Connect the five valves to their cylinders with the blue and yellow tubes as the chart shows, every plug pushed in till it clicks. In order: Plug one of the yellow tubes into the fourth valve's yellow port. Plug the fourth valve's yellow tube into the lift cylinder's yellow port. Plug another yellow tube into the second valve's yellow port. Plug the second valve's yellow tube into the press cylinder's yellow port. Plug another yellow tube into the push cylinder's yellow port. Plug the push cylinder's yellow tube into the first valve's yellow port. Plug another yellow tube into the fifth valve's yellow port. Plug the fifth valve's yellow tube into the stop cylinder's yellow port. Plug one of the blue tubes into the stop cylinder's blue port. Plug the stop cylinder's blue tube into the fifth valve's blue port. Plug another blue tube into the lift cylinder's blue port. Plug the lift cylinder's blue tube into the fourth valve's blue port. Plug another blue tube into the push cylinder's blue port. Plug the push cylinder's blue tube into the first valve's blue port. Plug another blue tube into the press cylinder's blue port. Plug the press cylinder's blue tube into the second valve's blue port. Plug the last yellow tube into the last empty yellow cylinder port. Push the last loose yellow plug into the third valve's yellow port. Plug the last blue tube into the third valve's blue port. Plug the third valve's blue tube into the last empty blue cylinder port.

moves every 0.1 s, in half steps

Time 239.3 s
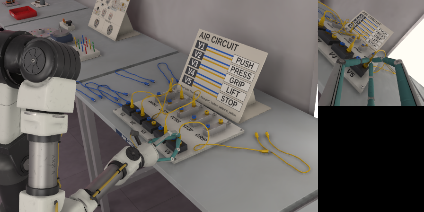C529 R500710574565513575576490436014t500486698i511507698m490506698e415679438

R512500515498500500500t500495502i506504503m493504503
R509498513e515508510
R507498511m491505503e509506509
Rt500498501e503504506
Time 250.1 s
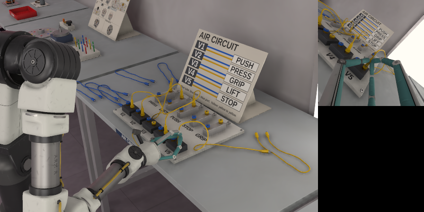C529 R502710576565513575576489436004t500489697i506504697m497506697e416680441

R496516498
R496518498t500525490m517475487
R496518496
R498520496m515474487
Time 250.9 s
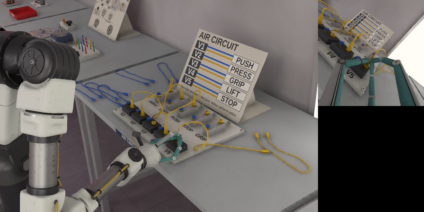C529 R501712575565512575576490436004t500488697i507503697m498505697e414680442

Rt501525490m512473488
R498516500
hold
Rt501525490i476483487m511472488
hold
R498508500t501525490m510471488
R498500502
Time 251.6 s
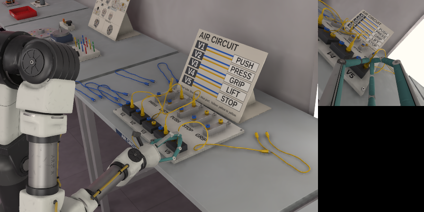C529 R501712575565512575576490436004t500488697i506503697m498505697e414680442

R498494502
R498492502
R498492502
Rt501526489i479483487
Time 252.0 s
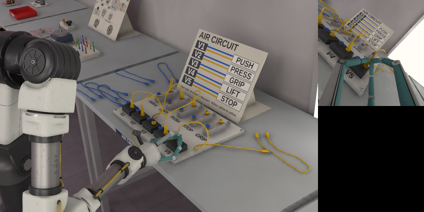C529 R502711575565514574576489436003t500488697i505503697m496505697e416680440

hold
hold
Rt501513496i490491495m509489495
Rt500500501i500500501m501500500
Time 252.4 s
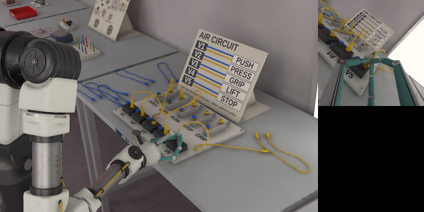C529 R502711575565514574576489436003t500488697i504503697m496505697e417680440

Rt500499500i501500500m499500500
Rt500498500i501500500m499500500
Rt500498499i502500499m499500499
hold
Ri502500500m499500500
Rt500501500i502500500m499500500
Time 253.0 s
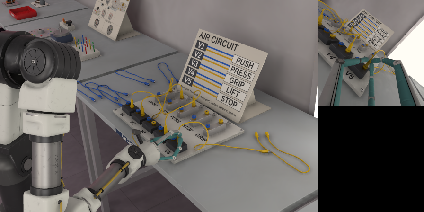C529 R501710575565514575576489436010t500485697i507505696m493507697e417680440

R493498493t500503500
R484496484
R473480471e473482473
R464458462t500499501i504502501m496502501
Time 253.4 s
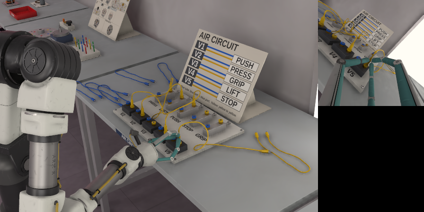C529 R499709573565514575576489436009t500488697i508505696m492506697e415679438

R464426460t500496501i505503502m494502501
R468396464t500496502i506503503m494502502
R483386472500496500500t500497501i504502502m496501501e562466428
R498400482502486498500t500498501e603464427
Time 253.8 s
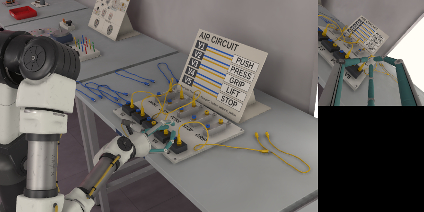C529 R495694567564514575577489436021t500483699i514508699m486509699e417673428

R517428488500474496500i501501500e649452426
R539458494500462496500i501501500m499500500e697432427
R557478498500456496500e728406437
R566490501500450498500e732384455
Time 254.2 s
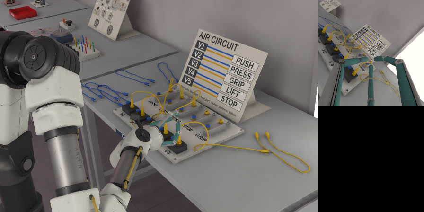C529 R500686566548513587587488453023t500482699i515509699m485509699e445664416

R570492504498450498500e716372476
R574492504494450499500
R576492506492450499500
R578492507490450499500
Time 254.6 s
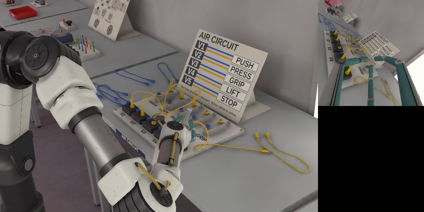C529 R511686567522515596597487480023t500482699i516509699m484509699e478644413

R580492507488450499500e599422529
R584492505484452498500e582442539
R586492505482452498500e575458551
R586494505478454498500e578460563
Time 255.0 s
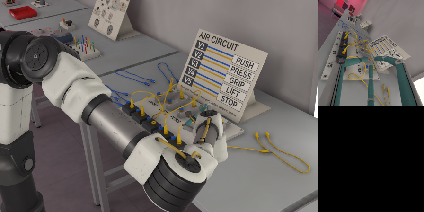C529 R523686568495522597599486509023t500482699i516509699m484509699e493632419

R586494507476454497500
R585492509474456495500
R583490509475458493500
R580492507473462491500e554498595
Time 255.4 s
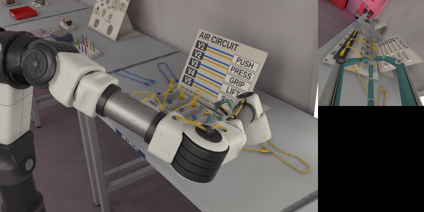C529 R536686570472535589593486535023t500482699i516509699m484509699e506626432

R576492504471464489500e539526601
R574496506469464487500e528546614
R570498508468464484500e526544628
R565500511468466482500e529528640
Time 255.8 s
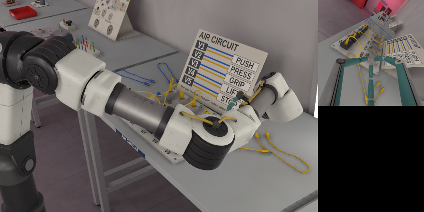C529 R547687569458551575583487555023t500482699i516509699m484509699e512631449

R561498513468466478500
R557498512468468476500
R553498512467468474500
R551500512467470472500
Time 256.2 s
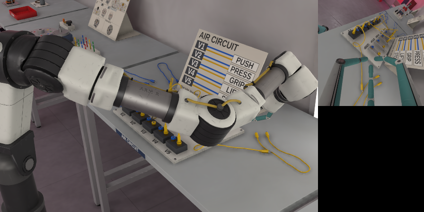C529 R557690570453568556569489571023t500482699i516509699m484509699e516631471

R545500511467472470500
R541504511470474466500
R537504510470474464500
R533506508472474465500
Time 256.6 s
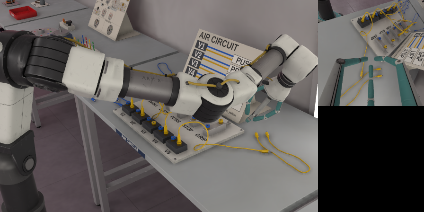C529 R565692571459584536556492583023t500482699i516509699m484509699e518626489

R529508509472476463500
R523512507472476463500
R519514506474478461500
R515514506476478459500
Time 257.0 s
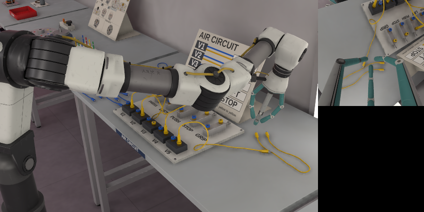C529 R571695571474595518543495590023t500482699i516509699m484509699e517623499

R513516508478478459500
R509518505478480459500
R506518505482482462500
R504518504484484464500
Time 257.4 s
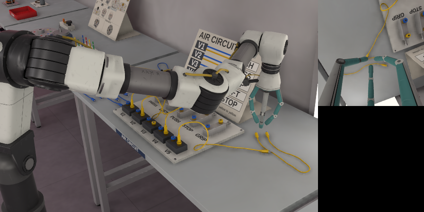C529 R575699571495600504531498595023t500482699i516509699m484509699e516626499

R500516502487486468500
R498514500489488473500
R498510500492490479500
R498508500494492483500
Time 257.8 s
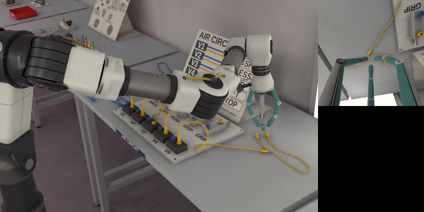C529 R576702571509600498525500597023t500482699i516509699m484509699e516628497

R496504500495494487500
hold
R496498500
hold
hold
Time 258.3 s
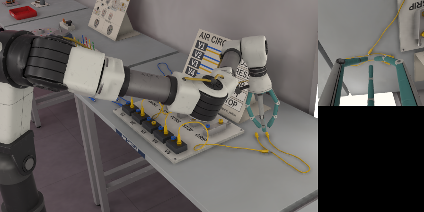C529 R577702571514599497522500597023t500482699i516509699m484509699e516629496

hold
hold
R494496497
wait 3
R496508498500502500500t500501500i499499500m501500500
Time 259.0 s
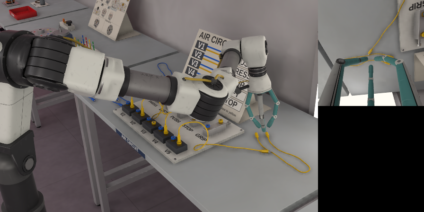C529 R576702571514599497522500597023t500482699i516509699m484509699e516629496

R496524496500504500500t500505500i496497500m504498500
R495546493500506500500
R495560493500510500500t500501500i499499500m501499500
R495570491500510500500t500507498i490495497m509495497e488520515
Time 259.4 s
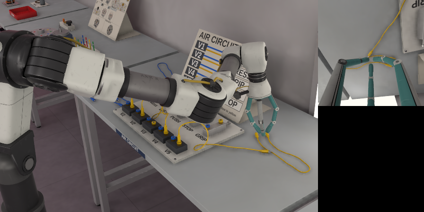C529 R576709570513599496526500597015t500487699i512507699m488507699e514631497

R497570494502510500500t500501500i499500500m501500500
R497566494502508500500t500499501
R497560494m496502502
R496550496500502498500
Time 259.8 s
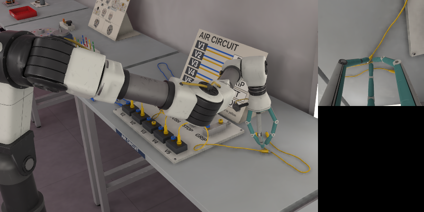C529 R576720570512599496530500595013t500487700i511506699m489507699e512635498

R498538496
R496528498
R496518498
R496510498
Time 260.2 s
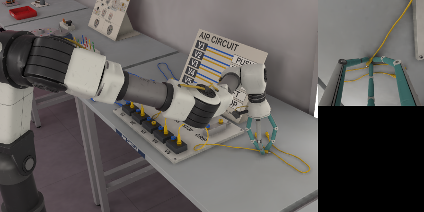C529 R576726570513599496530500595014t500486700i510506699m488507700e511637500

hold
Rt500501499i501500501
Rt500506498i496497499m506496498
Rt500517494i483490493m519488492
